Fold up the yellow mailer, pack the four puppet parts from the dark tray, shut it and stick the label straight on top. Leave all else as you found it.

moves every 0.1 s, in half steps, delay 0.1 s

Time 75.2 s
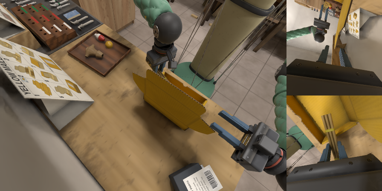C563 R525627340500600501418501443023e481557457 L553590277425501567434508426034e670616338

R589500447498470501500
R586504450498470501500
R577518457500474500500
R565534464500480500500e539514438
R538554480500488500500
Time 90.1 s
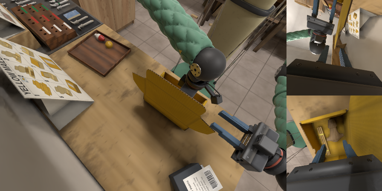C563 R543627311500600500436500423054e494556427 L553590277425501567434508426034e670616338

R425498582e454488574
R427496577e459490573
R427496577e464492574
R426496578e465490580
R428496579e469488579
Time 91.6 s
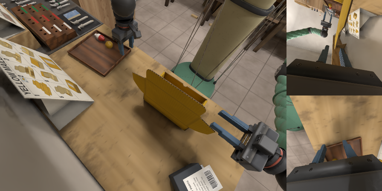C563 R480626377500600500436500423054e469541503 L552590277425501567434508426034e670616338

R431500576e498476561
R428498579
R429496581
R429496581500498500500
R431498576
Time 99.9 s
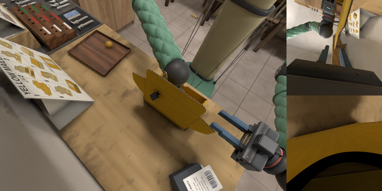C563 R530651317500600500423500564034e500574438 L553590277425501567434508426034e670616338

R502518501
hold
hold
R501496504
hold
hold
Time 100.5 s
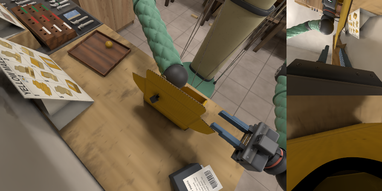C563 R531654317500600500423500563034e501575438 L553590277425501567434508426034e670616338

R499496502
R497496505
hold
hold
hold
R501498502500500500515
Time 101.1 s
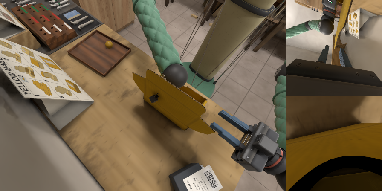C563 R530654317500600500423500563034e501575438 L553590277425501567434508426034e670616338

R501498502500500500510
hold
hold
R501474502
R499436502
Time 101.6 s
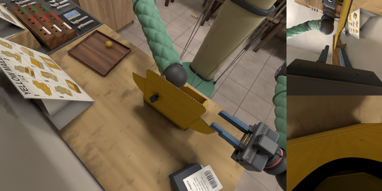C563 R530654317500600500423500563044e501575438 L553590277425501567434508426034e670616338

R497410505
R498406507e477464492
R488414516500502500528e473464501
R471430537e469472523
R453454558e465482547
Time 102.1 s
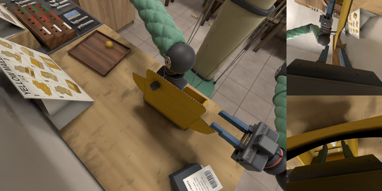C563 R527630321500600500423500564052e492566442 L553590277425501567434508426034e670616338

R441476572e465488561
R438492577e469492568
R435496584502502499500e468492575
R435498584e471490576
R437500581e475490575
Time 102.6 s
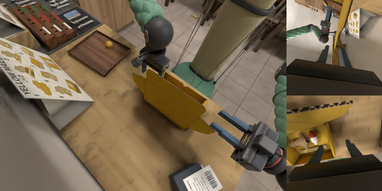C563 R512627339500600500424500565072e483563460 L553590277425501567434508426034e670616338

R436498579500502500500e476486575
R434494578
R434490580
R436492579
R435494582
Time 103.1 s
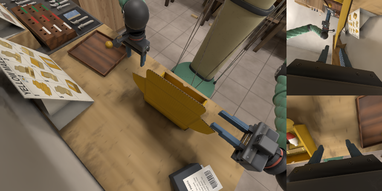C563 R494626361500600500424500565072e477558483 L553590277425501567434508426034e670616338

R435494582500502500500e488476572
R433494584e488472572
R437494581
R435498582
R438498579
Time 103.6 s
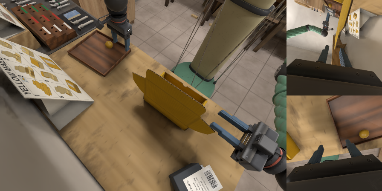C563 R474626385500600500425500566072e473550510 L552590277425501567434508426034e670616338

R436500579500502500500
R440498576e500476554
R438498579e501474551
R439498581e504476553
R455498564500502500500
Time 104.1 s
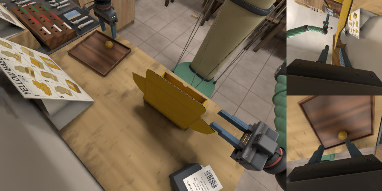C563 R456626407500600500425500567072e474543529 L552590277425501567434508426034e670616338

R481498530
R497496505
hold
hold
hold
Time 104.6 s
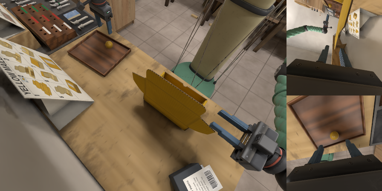C563 R454626410500600500426501567072e475542532 L552590277425501567434508426034e670616338

hold
R504496499
R506498498
hold
hold
R502496499
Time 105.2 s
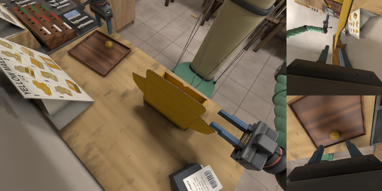C563 R454626410500600500426501567072e475542532 L552590277425501567434508426034e670616338

R502502499
R506542500
R509582502
R509594502
R507590502
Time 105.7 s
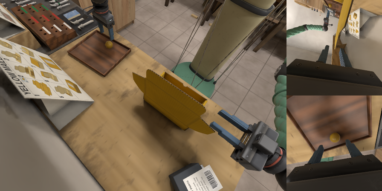C563 R455641410501600500426501567072e477548529 L552590277425501567434508426034e670616338

R502570501e507530471
R502550501
R502522499
hold
hold
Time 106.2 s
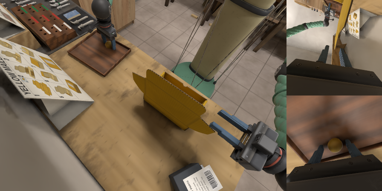C563 R455653411500600500426500567072e478553527 L552590277425501567434508426034e670616338

R502496501500500500460
R502498499500500500460
R502498499500500500460
R502496499500500500460
R502496501500500500460
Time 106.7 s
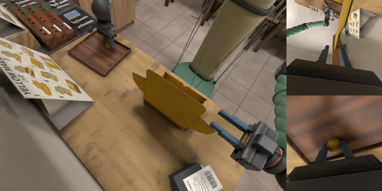C563 R455654410501600500426501567044e478553527 L552590277425501567434508426034e670615338

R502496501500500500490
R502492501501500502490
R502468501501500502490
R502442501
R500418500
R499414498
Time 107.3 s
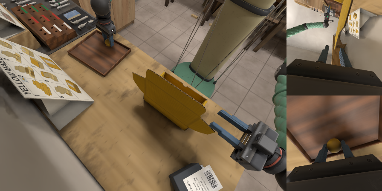C563 R455645411500600500426500567044e477549530 L552590277425501567434508426034e670616338

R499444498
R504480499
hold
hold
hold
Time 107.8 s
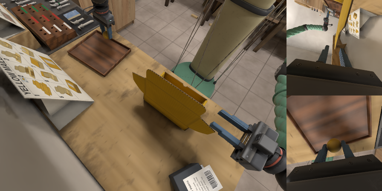C563 R455636411500600500426500567044e476546531 L552590277425501567434508426034e670615338

hold
R513464488500494500500
R526436474500486500500e486482477
R542450458500476500500
R557482443502468499500
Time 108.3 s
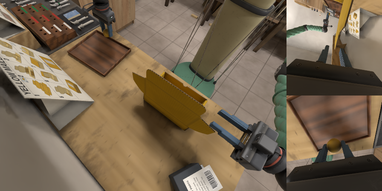C563 R458628407500600499421500561044e474543528 L552590278425501567434508426034e670616338

R563494435502464499500
R562492432500464500500
R562492432500464500500
R561496434500464500500e494514423
R563498434500462500500
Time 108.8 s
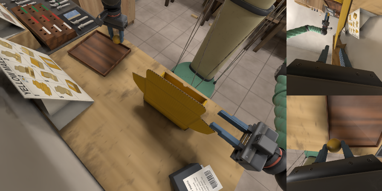C563 R474627388500600501405500532044e473548511 L552590277425501567434508426034e670616338

R562496432498464501500
R566496429500464500500
R569494426500466500500
R570496421500468500500e507514403
R570498419498470501500e511512400
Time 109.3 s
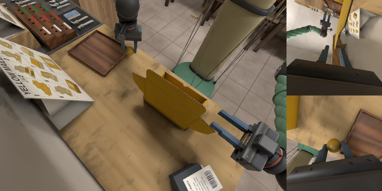C563 R490626371500600501400500501044e473552494 L552590277425501567434508426034e670616338

R569498417498472501500e516514398
R568500422500476500500e521516399
R568500422500478500500e523514401
R568500422500478500500e529514399
R567500424498478501500e530510405
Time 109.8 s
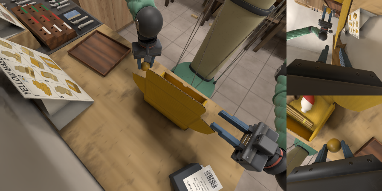C563 R510627346500600501403500474044e478555464 L553590277425501567434508426034e670616338

R569504426498478501500
R555518436500480500500
R540536450500484500500
R522556473
R507570494
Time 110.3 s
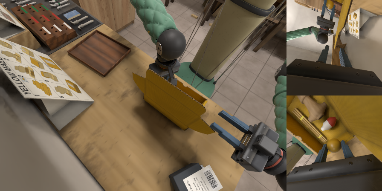C563 R523632328500600501409500458044e485558447 L553590277425501567434508426034e670616338

R501572504
R503568503e524528487
R503558503
R501538502
R501518502
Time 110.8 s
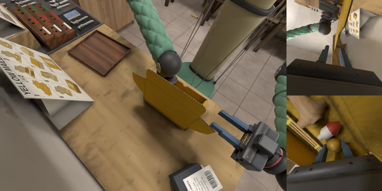C563 R525651327500600501410500457044e491566445 L553590277425501567434508426034e670616338

hold
hold
hold
hold
hold
R497498505
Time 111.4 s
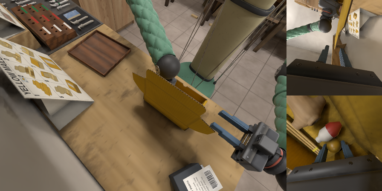C563 R525654327500600501410500457044e491567445 L553590277425501567434508426034e670616338

hold
hold
hold
R501496502500500500514
R501496502500500500510
hold
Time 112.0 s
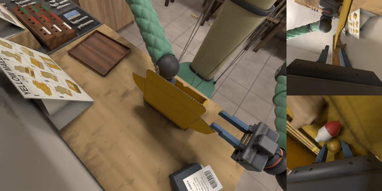C563 R524654328500600501409500457058e491567446 L553590277425501567434508426034e670616338

hold
R499476504
R499438504
R497410505498498499500
R494404510e474460505
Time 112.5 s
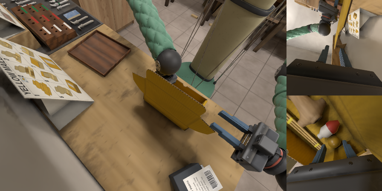C563 R524645328500600500410500457054e490565446 L553590277425501567434508426034e670616338

R483414521493492496480
R469428533485484490500
R458444544479480485500
R457454547477478483500
R459460540477480483500
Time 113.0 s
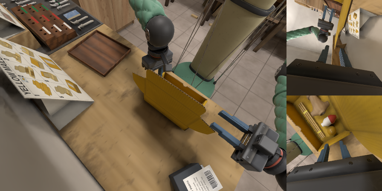C563 R516625336511598486417501444034e478556466 L552590277425501567434508426034e670616338

R460460527478482481500
R460460515479482477500
R460460505481484474500
R458460499481484474500
R462458496481486474500
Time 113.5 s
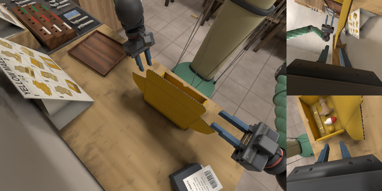C563 R504614339534589471428505431034e475555482 L553590277425501567434508426034e670616338

R461460494483488474500
R457462485483486474500e507512488
R456472468487490481500e508508461
R454486450493496489500e510506437
R467498455497498497500e510504437
